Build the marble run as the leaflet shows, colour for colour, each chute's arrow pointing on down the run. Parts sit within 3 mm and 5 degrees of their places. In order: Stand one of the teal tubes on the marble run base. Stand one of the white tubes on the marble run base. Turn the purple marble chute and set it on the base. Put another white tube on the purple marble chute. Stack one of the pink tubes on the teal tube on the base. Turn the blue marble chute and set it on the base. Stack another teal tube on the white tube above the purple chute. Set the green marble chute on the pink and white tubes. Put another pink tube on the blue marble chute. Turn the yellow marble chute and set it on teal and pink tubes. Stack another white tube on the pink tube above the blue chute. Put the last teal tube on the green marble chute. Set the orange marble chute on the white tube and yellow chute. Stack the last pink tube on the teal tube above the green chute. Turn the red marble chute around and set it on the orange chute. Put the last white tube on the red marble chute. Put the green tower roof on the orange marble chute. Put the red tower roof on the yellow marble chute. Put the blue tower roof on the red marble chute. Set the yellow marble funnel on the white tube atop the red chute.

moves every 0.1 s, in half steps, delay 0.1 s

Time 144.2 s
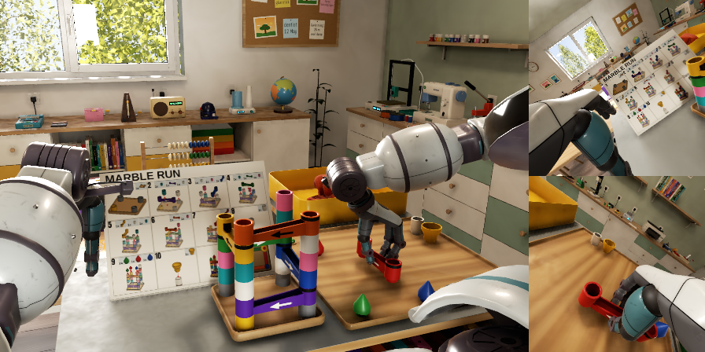C517 R574638532501600499595500532019t522539652i533579654m509578654e653551511 L418600468495598520524521405119t522514652i530370654m506370654e438586324

R497380499t502526491i499486496e503416471
R496382497502498499500e500416469
R486398491502486499500t502525491i499488496m499487494e501432472
R477422485499470498500t502524492m499488495e499456480
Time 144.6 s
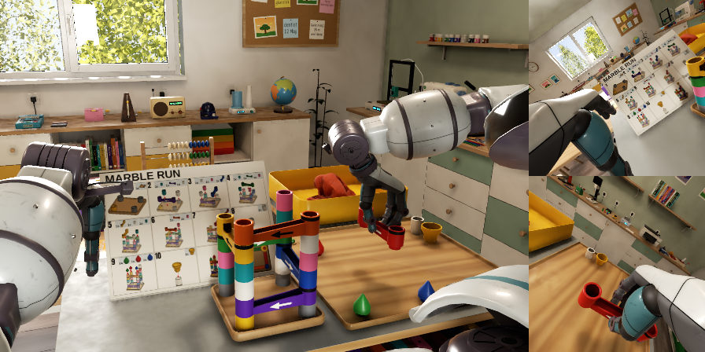C517 R573615532501600500595500533019t522539653i534578654m509578654e655537506 L418600468495598521524521405119t522514652i530370654m506370654e438586324

R468440481499454498500t502523492i498489496e502464483
R461444477500442500500t502522493i498489497
R457450473500432500500m499489495e516486492
R459456472500428500500e525496496
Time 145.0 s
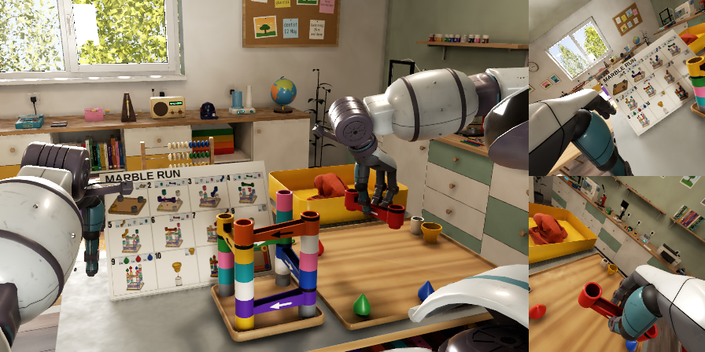C517 R566603528501600499578500562019t522538653i533578654m509578654e655529502 L418600468495598520524521405119t522514652i530370654m506370654e438586324

R458464475500428500500e529496496
R458466475501428502500e533494494
R459470474501426502500m500489496
R459470474499424503500t502521494e542536512
